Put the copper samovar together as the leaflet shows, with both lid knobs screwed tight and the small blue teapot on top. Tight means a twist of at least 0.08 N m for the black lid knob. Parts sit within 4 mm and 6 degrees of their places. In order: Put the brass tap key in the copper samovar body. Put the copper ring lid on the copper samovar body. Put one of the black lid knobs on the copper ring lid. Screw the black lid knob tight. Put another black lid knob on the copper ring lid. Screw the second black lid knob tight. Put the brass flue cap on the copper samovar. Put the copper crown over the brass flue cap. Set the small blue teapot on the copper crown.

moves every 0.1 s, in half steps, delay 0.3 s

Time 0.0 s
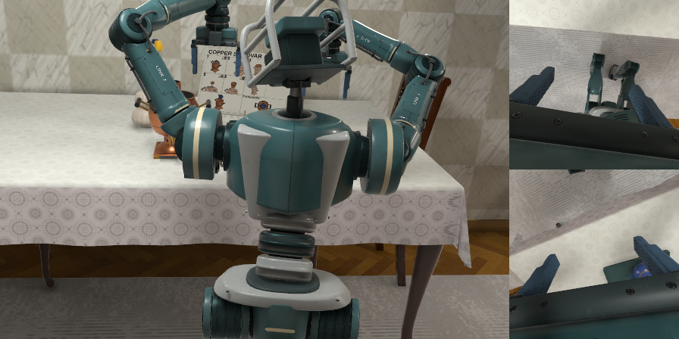C522 R558600642500600500400500508110e619574609 L479586634500600500600500493110e431551580

hold
R500496500 L500496500
R500482500e500482500 L500482500e500482500
R500464500e500464500 L500464500e500464500
R500450500e500452500 L500450500e500454500
R500446500e496452500 L500446500e504452499
R500450500e497454499 L500450500e504454499
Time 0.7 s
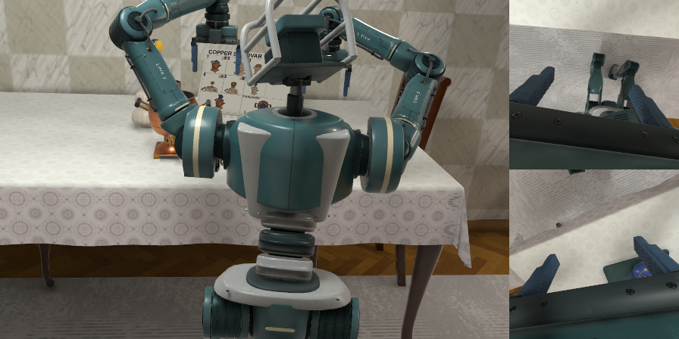C522 R558598642500600500400500508110e619573609 L479584634500600500600500493110e431550580

R500456500e500458500 L500456500e500458500
R500460500e500458500 L500460500e498458501
R500462500e503458501 L500462500e498458501
R500474500e504464500 L500474500e496462500
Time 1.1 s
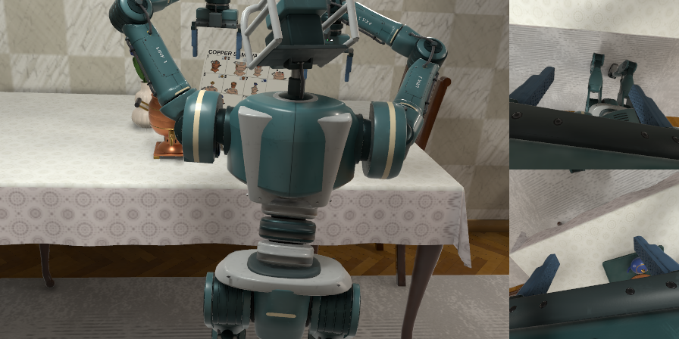C522 R558587642500600500400500508110e619563608 L479573634500600500600500493110e432540580

R500488500 L500488500
hold
hold
hold
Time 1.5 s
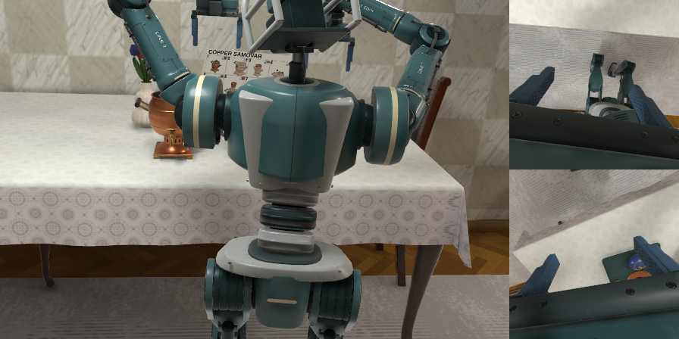C522 R558580642500600500400500508110e619555609 L479566634500600500600500493110e431532580

hold
hold
B500500504
B500500510
B500500517
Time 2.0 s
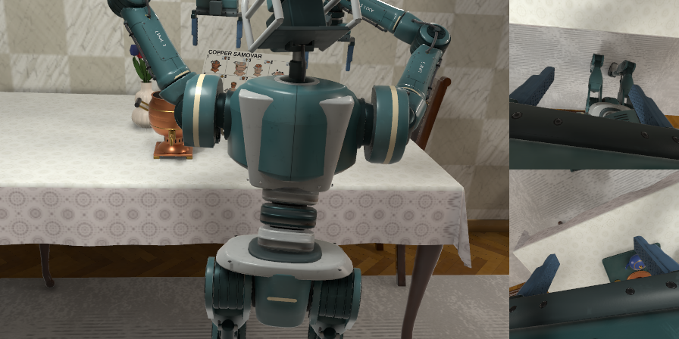C522 R558580642500600500400500508110e619554609 L479566634500600500600500493110e431531580

B500500524
B500500530
B500500536
B500500542
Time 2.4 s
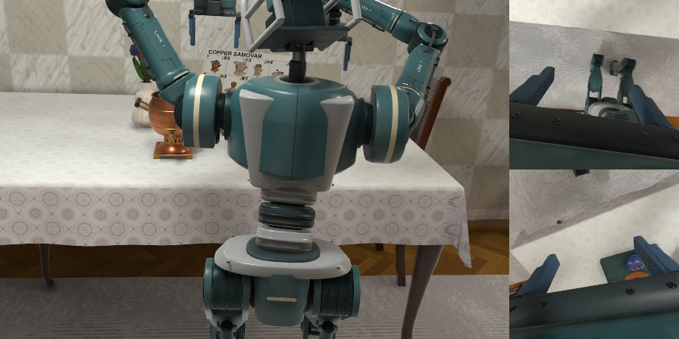C522 R556580643500600500400500505110e618554611 L477566633500600500600500495110e430531577

B500500548
B500500554
B500500559
B500500564
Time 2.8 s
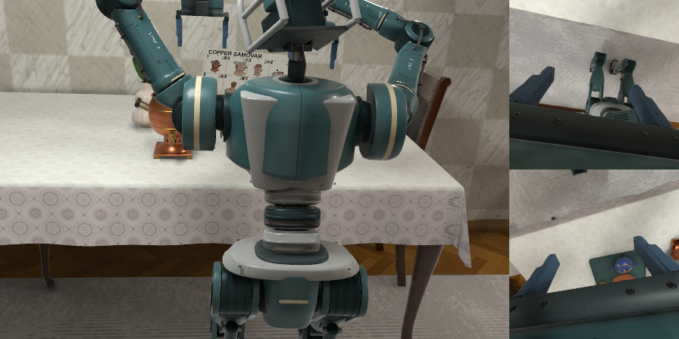C522 R546580645500600500400500495110e610554619 L468566627500600500600500505110e427531567

B500500567
B500500572
B500500576
B500500579
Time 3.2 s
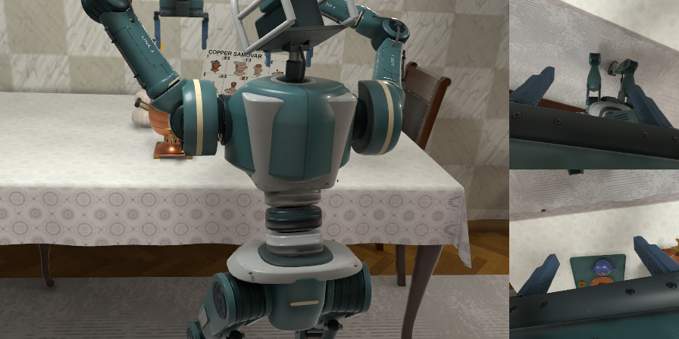C522 R528580646500600500402500479110e596554632 L455566616500600500598500522110e424531550

B500500582
B500500585
B500500587
B500500588
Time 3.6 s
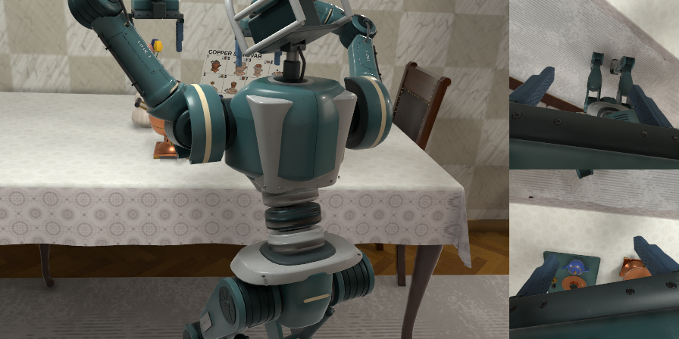C522 R506580644500600500409500458110e575554645 L441566598500600500591500542110e425531527

B500500588
B500500589
B500500590
B500500589
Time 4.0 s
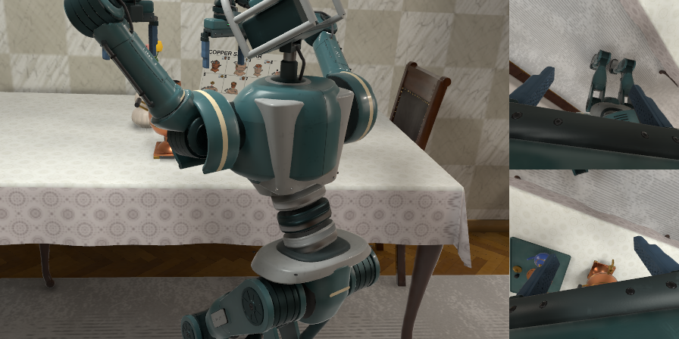C522 R481580635500600500422500437110e548554653 L429566575500600500577500563110e432531502

B500500588
B500500587
B500500585
B500500582
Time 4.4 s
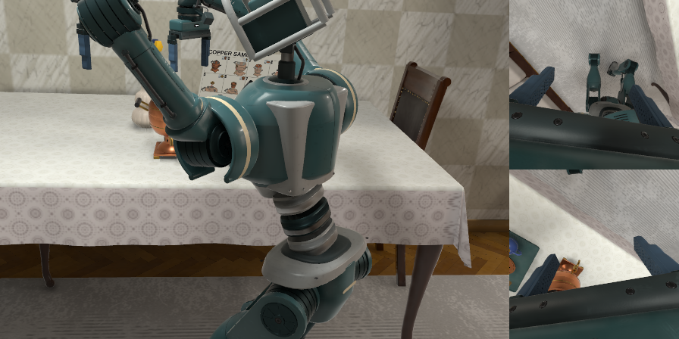C522 R459580620500600500441500419110e519554654 L424566548500600500559500581110e445531479

B500500578
B500500576
B500500572
B500500568
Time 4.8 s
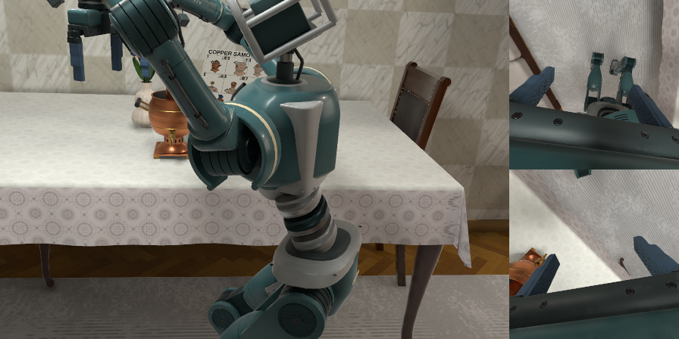C522 R442580601500600500463500407110e492554649 L426566523500600500537500593110e463531461

B500500563
B500500558
B500500552
B500500547
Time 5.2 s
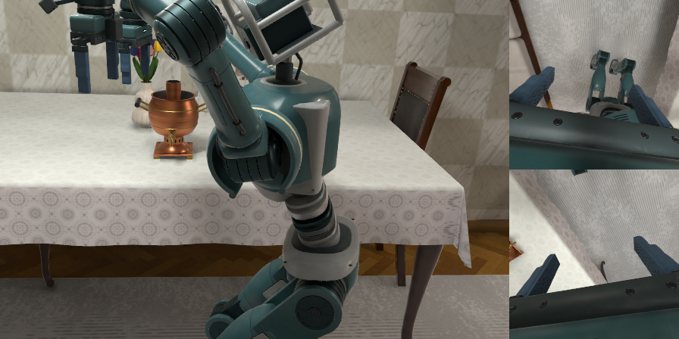C522 R432580581500600500483500401110e471554639 L432566502500600500517500599110e482531449

B500500542
B500500536
B500500530
B500500523
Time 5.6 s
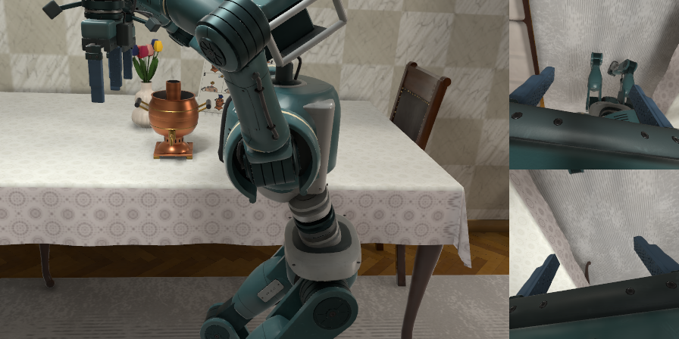C522 R427580566500600500498500400110e456554629 L440566487500600500501500600110e497531443

B500500516
B500500509
hold
B498496501
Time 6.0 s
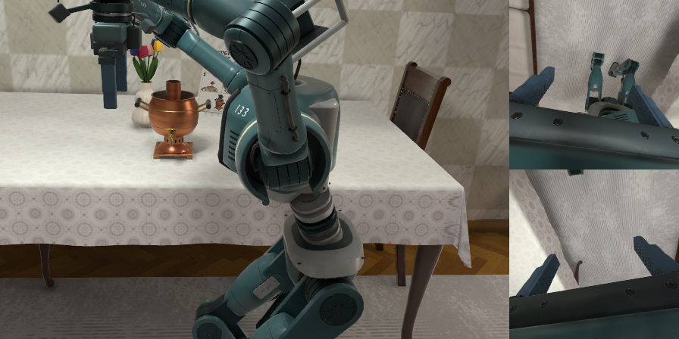C522 R425580557500600500507500400110e449554622 L445566480500600500492500600110e506531440

B494491500
B490484500
B486479499
B483474500
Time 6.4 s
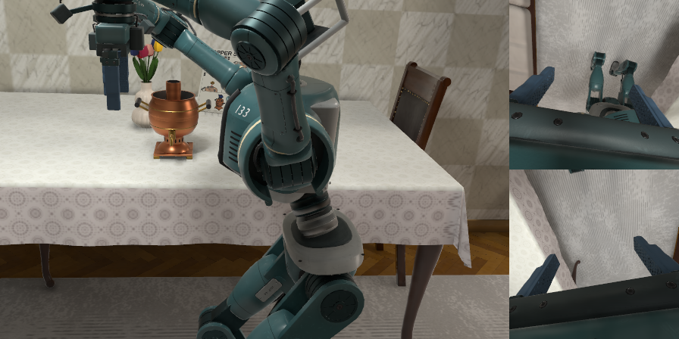C522 R425580555500600500509500400110e448554621 L446566478500600500491500600110e508531440

B481470500
B479466500
B478464499
B477463499
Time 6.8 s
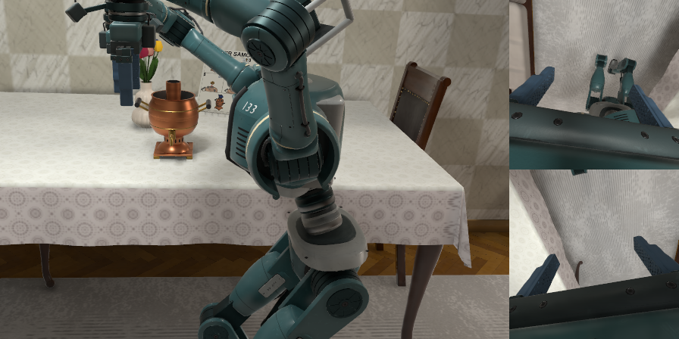C522 R429580564500600500509500400110e452554630 L451566487500600500491500600110e512531449

B476462499
B477463500
B478465500
B480468499
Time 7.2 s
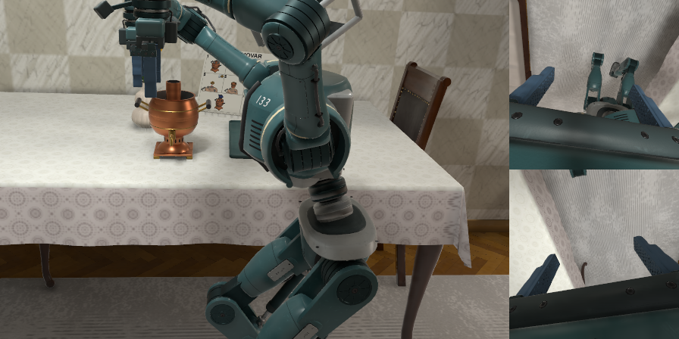C522 R437580580500600500509500400110e460554645 L458566503500600500491500600110e520531464

B482471499
B484475500
B488481500
B491487500
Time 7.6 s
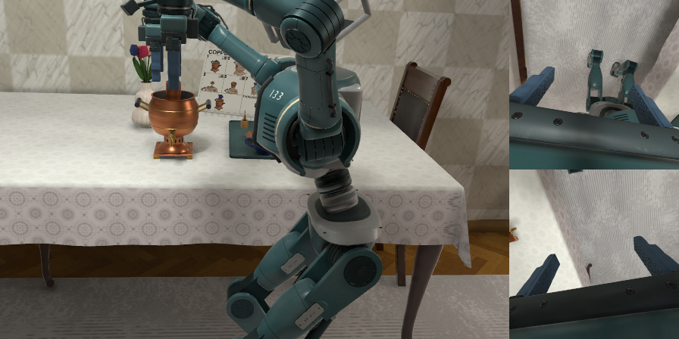C522 R445580595500600500509500400110e468554661 L466566519500600500491500600110e527531480

B495492500
hold
hold
hold
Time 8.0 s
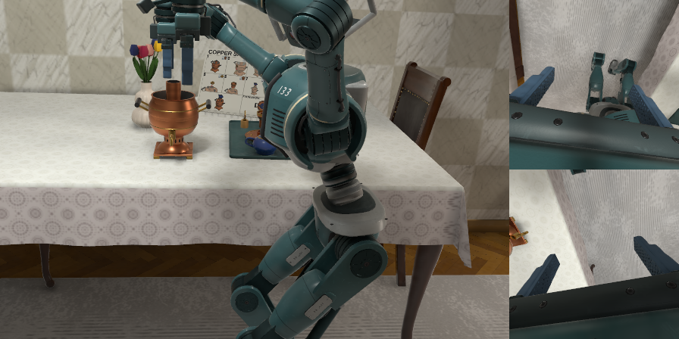C522 R450580605500600500509500400110e473554670 L471566528500600500491500600110e532531489

hold
hold
hold
hold
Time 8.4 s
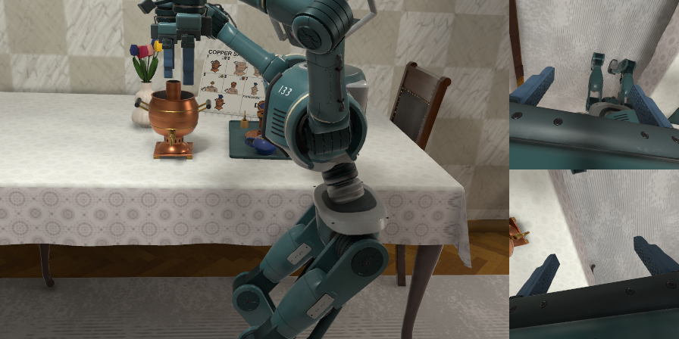C522 R450580605500600500509500400110e473554671 L471566528500600500491500600110e532531490

R508504521501506502500e514492525
R515508545502514506500e533484552
R523512570502522510500e552478574
R528514583502526512500
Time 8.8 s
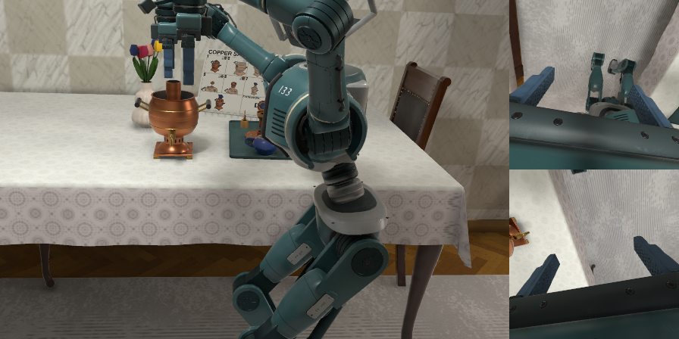C522 R450580605500600500508500400110e473554671 L471566528500600500491500600110e532531490

R530514589502528510500e553504582
R528514590504528509500
R531516591504528511500
R531518591504528511500
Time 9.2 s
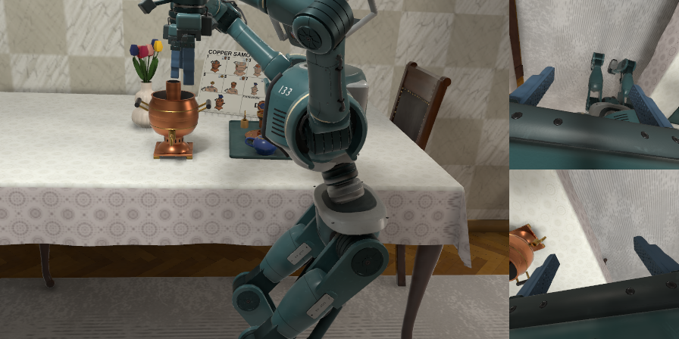C522 R455583620493600502492501400110e482551684 L471566528500600500491500600110e532531490

R533518590504528511500
R532518588504528509500e559536563
R534520588504528511500
R534520588504528511500
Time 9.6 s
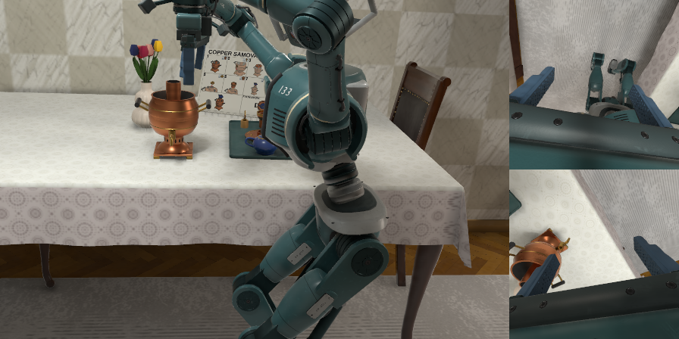C522 R462587639486599506472502404110e493556700 L471566528500600500491500600110e532531490

R530518587504528511500
R526516584504526509500e562548544
R522510569503522507500e562530532
R517506549502516506500e553514520
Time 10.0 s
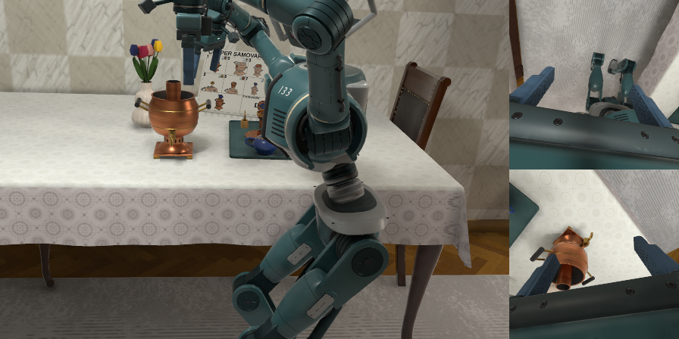C522 R469591657479597512453501412110e505565713 L471566528500600500491500600110e532531490

R509502524
R503500507
hold
hold
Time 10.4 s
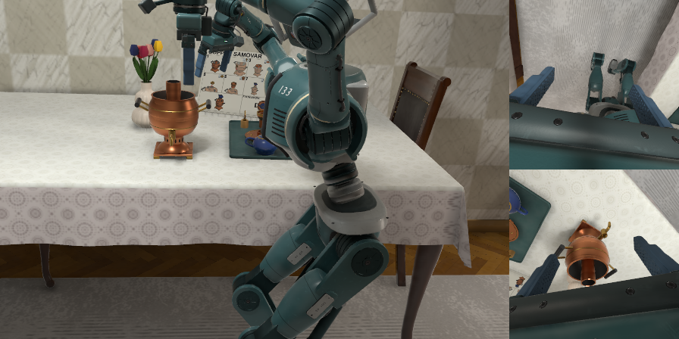C522 R473593670476596517441499419110e517573720 L471566528500600500491500600110e532531490

hold
R499500498498502501500
R500504496495504498500
R502508493491506493500
R501512491485508489500
R501514487479512485500
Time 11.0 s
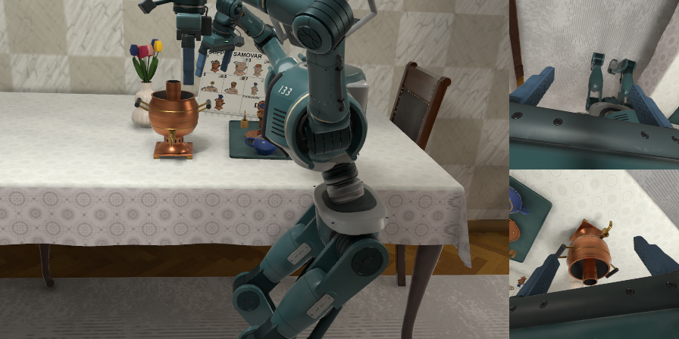C522 R473593670476596517441499420110e518573721 L471566528500600500491500600110e532531490

R504514481474516482500
R504516477470522477500
R503516475464526473500e495524504
R503514473460532468500
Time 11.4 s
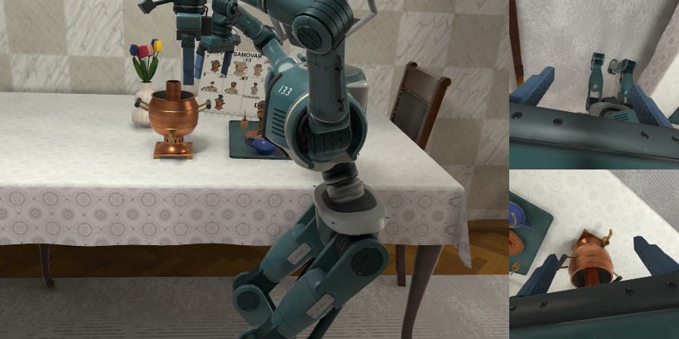C522 R473595668484598508436496423110e518574721 L471566528500600500491500600110e532531490

R501508474458536463500
R499504475459538460500e498530505
R495502481459540460500
R488502492460542462500
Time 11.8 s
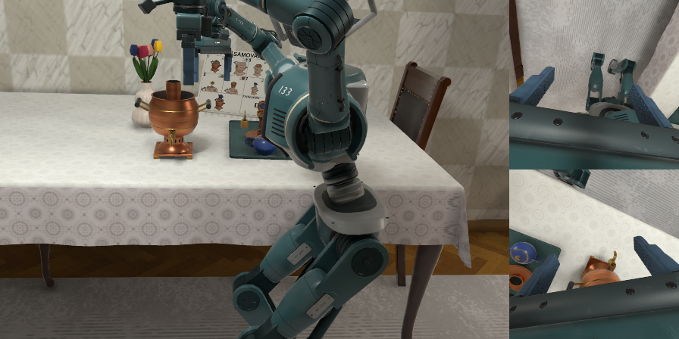C522 R474598663502599484422492438110e517579722 L471566528500600500491500600110e532531490

R485500506465540466500
R485504521469538471500
R483508532475538475500
R484512543479540478500
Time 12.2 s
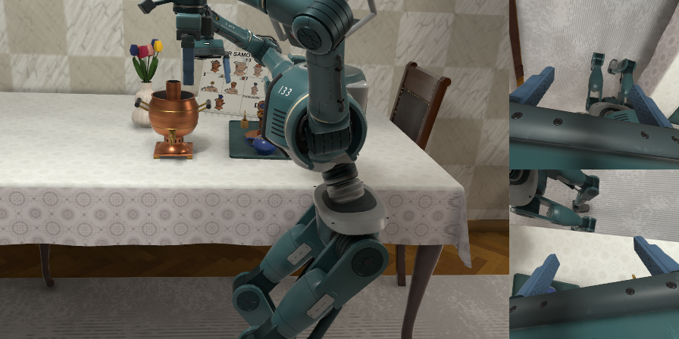C522 R473599660520586453407502465110e518585723 L471566528500600500491500600110e532531490

R485512551481542479500e543532507
R488512558483544479500e552516506 Le499498498
R490510564485544478500
R492510574488550475500e563492503 Le500504500
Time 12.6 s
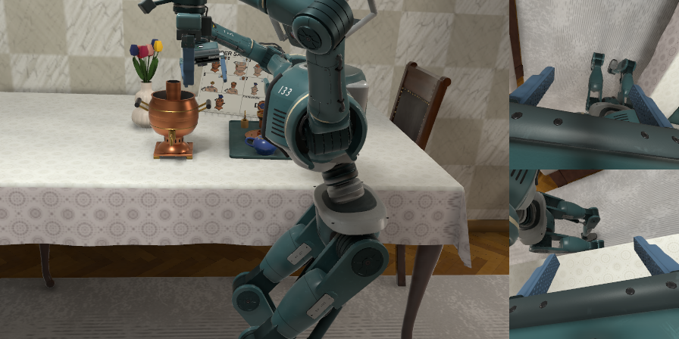C522 R469600666518571432402516490110e524591724 L471566528500600500491500600110e532531490

R498504582491552476500
R501502579494548479500e559474498 Le501500502
R504500582498546484500e558466495
R516502592515540494500e565456490
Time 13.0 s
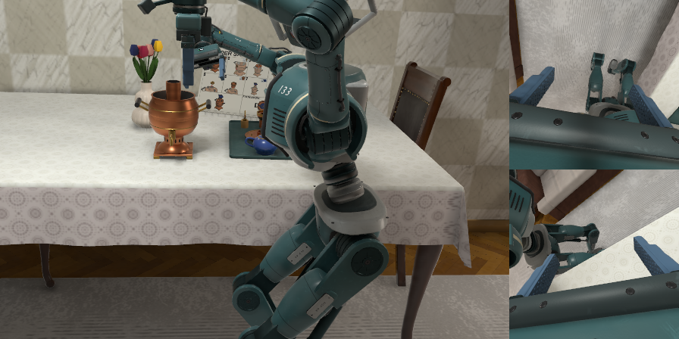C522 R467602678506561421407532518110e535594725 L471566528500600500491500600110e532531489

R540506613541526512500e576446481
R563506630568504527500e586438473
R574500626582484528500e581442466
R578492612583472521500e571450466
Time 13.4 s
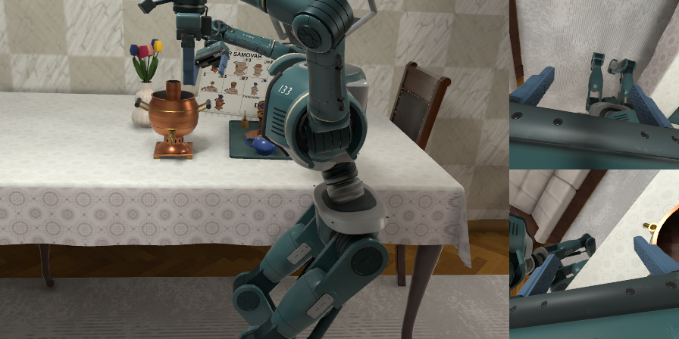C522 R469602696486562423421541546110e548587724 L471566528500600500491500600110e532531490

R574490598578466513500e560464466
R573482588572462504500
R572480575566462498500
R569478568559464492500e543480468
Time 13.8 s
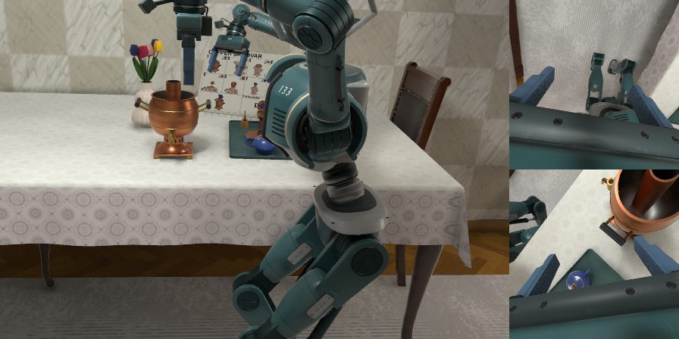C522 R483603721475589462415499552110e564576718 L471566528500600500491500600110e532531490

R565476558551468489500
R561472552545470485500
R556472545541474484500
R551472538535478484500
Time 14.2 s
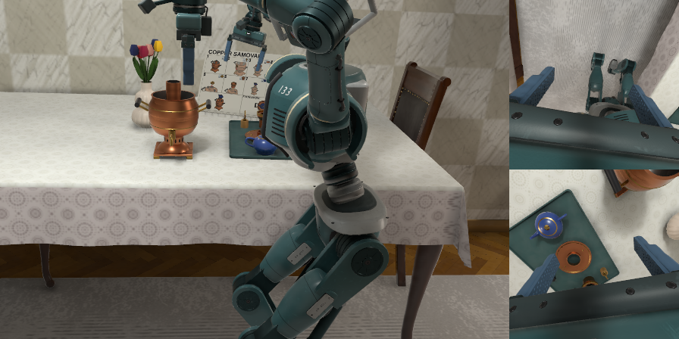C522 R498598737479598501405480522110e575571711 L471566528500600500491500600110e532531490

R546474529530482484500
R539476523524486484500
R531482520518488486500e513498489
R523486515513490490500
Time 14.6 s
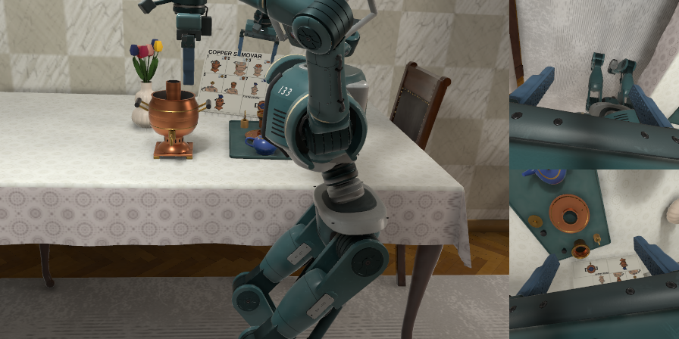C522 R510592747487595527401487498110e581568706 L471566528500600500491500600110e532531490

R516490509510494494500
R508494505
R503498501
hold
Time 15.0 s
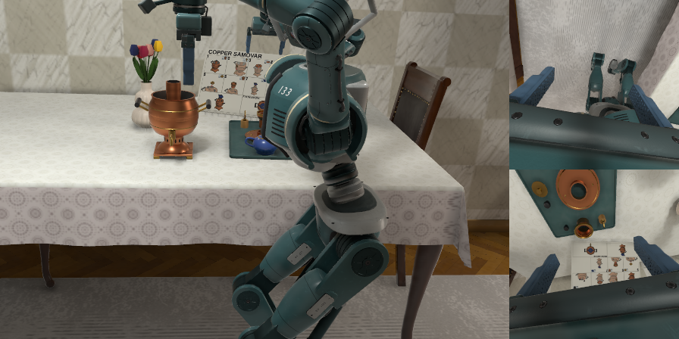C522 R516588751493592540401498487110e584568703 L471566528500600500491500600110e532531490

hold
hold
R494518511502500499460
R489538526504502499500
R482556537504502500500
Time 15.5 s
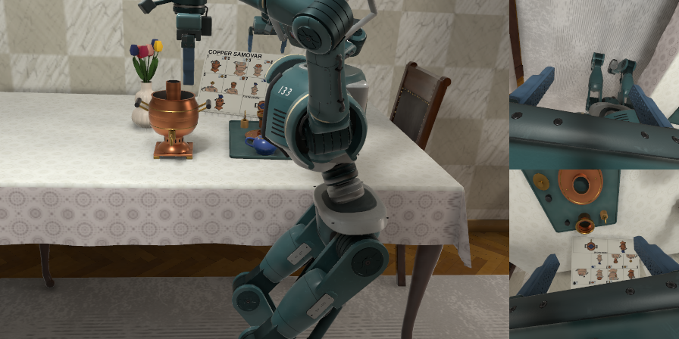C522 R518588752494591542401499486110e585567702 L471566528500600500491500600110e532531490

R482566541504502500500
R480572542506502500500
R478572543507502502500e488526520
R479572545507502502500
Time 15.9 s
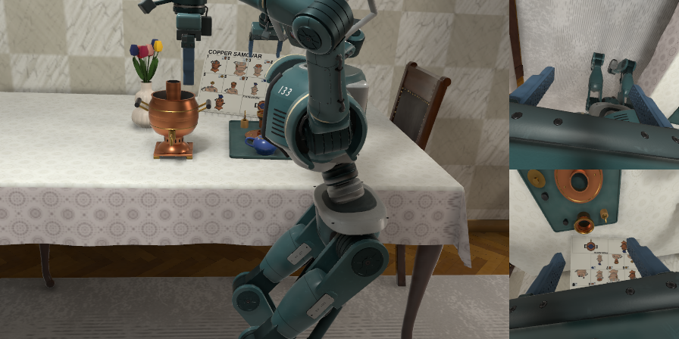C522 R516594756494590544401500487087e584569704 L471566528500600500491500600110e532531490

R481572546507502502500
R483574545506502500500
R482574543506504500500
R483574545507504502500e476522522
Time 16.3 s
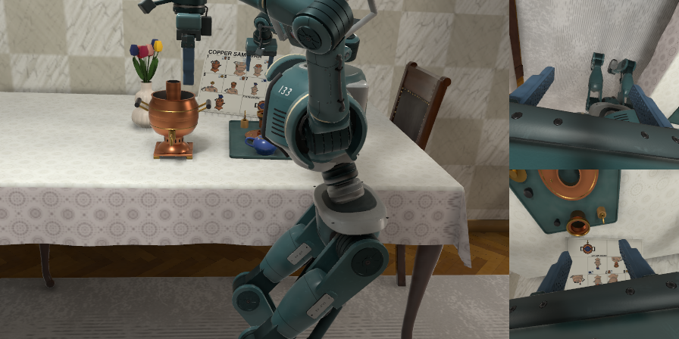C522 R511609765495588547401500489070e581574708 L471566528500600500491500600110e532531490

R481574546507502502500
R483574545507502502500
R485572544
R485570544506502500500e467522521
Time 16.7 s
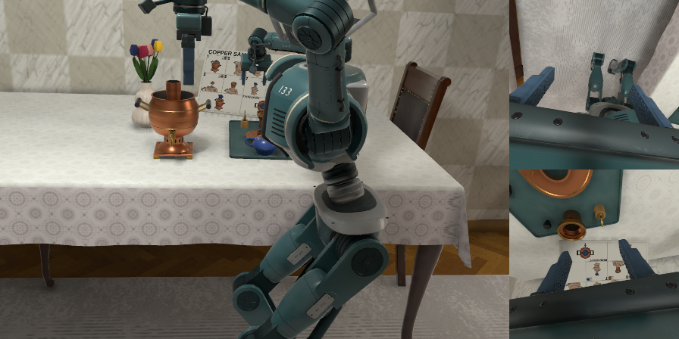C522 R508625775496586551400500491070e577577712 L471566528500600500491500600110e532531490

R486566542507502502500
R487554533505502502500
R492538523504502500500
R494518511
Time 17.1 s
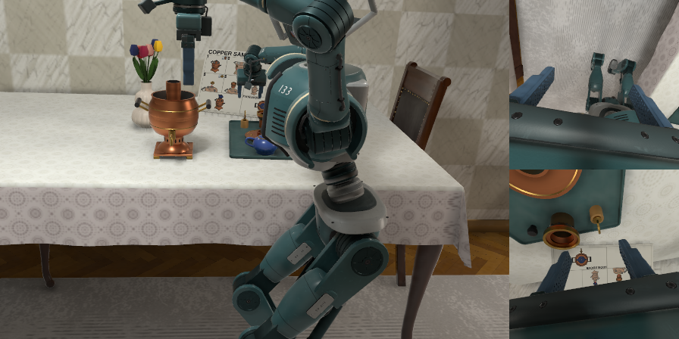C522 R504640784496584555400500493070e570581716 L471566528500600500491500600110e532531489

hold
hold
hold
R501504504494500500460
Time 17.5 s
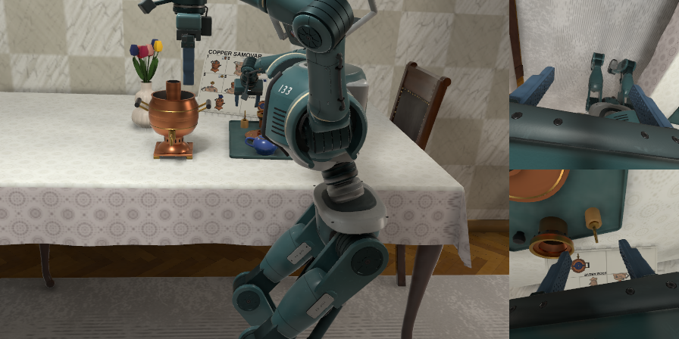C522 R502649789497582558400500494070e565584719 L471566528500600500491500600110e532531489

R501508508485500499460
R498510511478502500464
R497512514476502499500
R497512514473500497500
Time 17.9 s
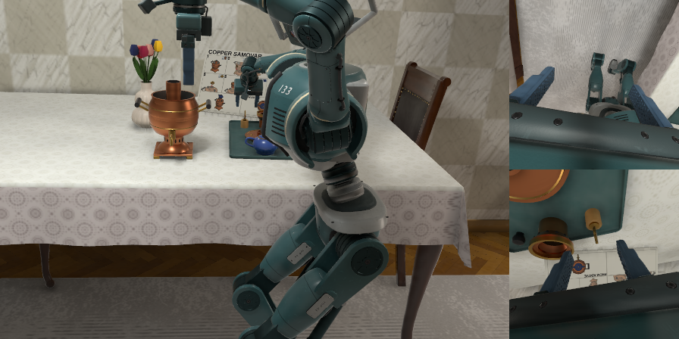C522 R502649790497583555400500494059e565584719 L471566528500600500491500600110e532531489

R497512514473500497500e460522513
R497512514473502497500
R499512513473502497500
R499510513474500499500
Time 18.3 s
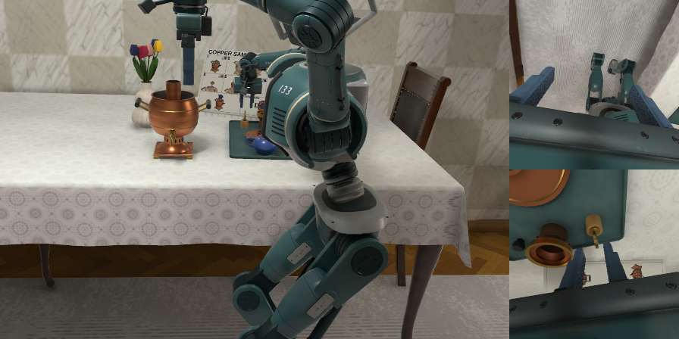C522 R502652793498592539400500494028e559586722 L471566528500600500491500600110e532531489

R501512513474500499500
R501518513478502498500
R497524510482502498500
R497532508491500499500
